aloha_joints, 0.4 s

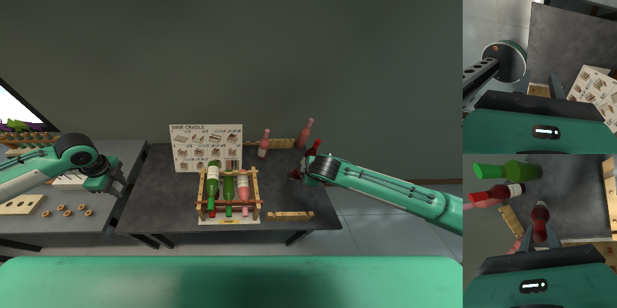R joints 42 64 -66 126 32 -79 -11, 517 -325 247, 49 -14 -86, -82 24 -51, 26. L joints 26 81 -34 130 79 -89 -45, 400 398 321, 0 0 -100, 100 2 0, 38. Torso joints 799. Base. Head 0 49. Camera 133 0 826, 65 0 -76, 0 -100 0
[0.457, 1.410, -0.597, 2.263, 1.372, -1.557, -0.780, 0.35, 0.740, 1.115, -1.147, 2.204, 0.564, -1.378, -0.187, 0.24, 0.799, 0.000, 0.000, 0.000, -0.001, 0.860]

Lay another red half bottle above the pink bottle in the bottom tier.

[0.455, 1.411, -0.598, 2.263, 1.372, -1.554, -0.780, 0.35, 0.663, 0.993, -1.274, 2.342, 0.073, -1.491, -0.047, 0.00, 0.800, 0.000, 0.000, 0.000, 0.001, 0.862]
